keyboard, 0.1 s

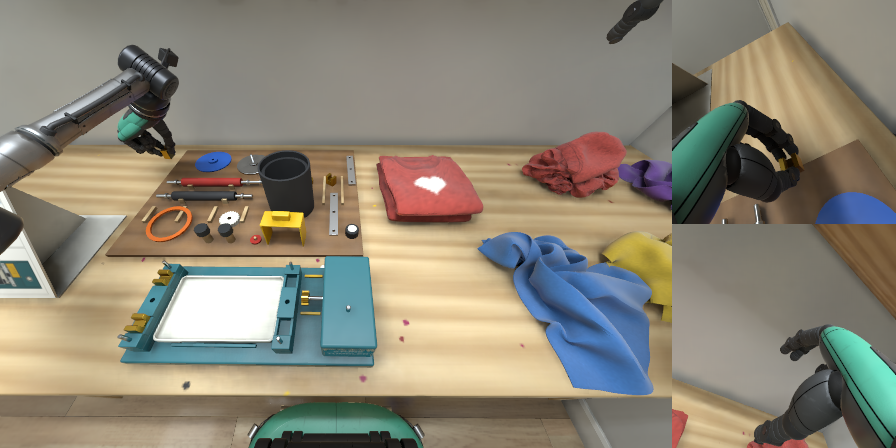R 326 22 370, 9 86 50, 15 -50 85, 86, tips 15 -4 125, 24 97 126, 6 97 126, -10 40 66, -21 39 59. L -433 306 510, -4 97 24, 100 4 0, 10, tips 15 -32 124, 24 -57 126, 6 -59 125, -10 -40 59, -21 -40 53. Base. Head 0 34. Camera 375, 0 76 65, 100 0 0

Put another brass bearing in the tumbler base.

L> r1 x10
